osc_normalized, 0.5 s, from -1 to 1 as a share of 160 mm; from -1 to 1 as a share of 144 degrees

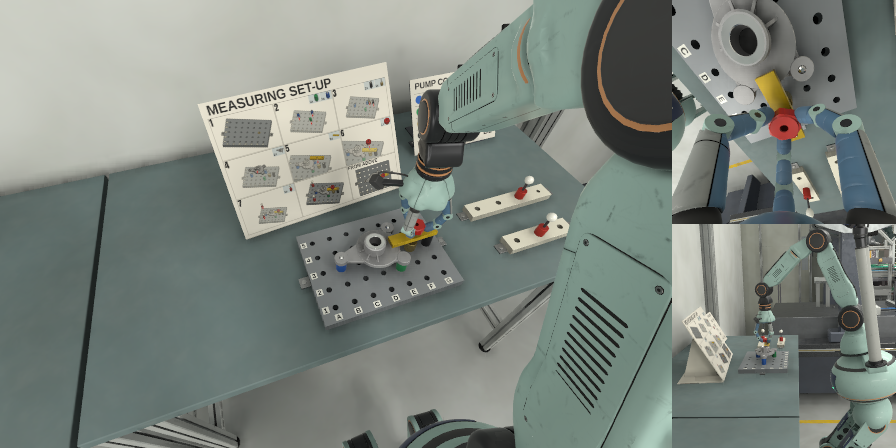R 382 -90 101, -1 0 -100, 61 -79 0, 28, tips 0 -21 146, 19 11 145, -20 12 146. Base. Head -18 52. Camera 45 187 624, 59 -19 -79, -31 -95 0

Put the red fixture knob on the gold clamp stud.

[0.006, -0.007, -0.001, -0.001, -0.002, -0.444, 0.82, 0.000, 0.000, 0.000, 0.000, 0.000, 0.000, 0.000, 0.000, 0.000, 0.000, 0.000, 0.000, 0.000, 0.000]
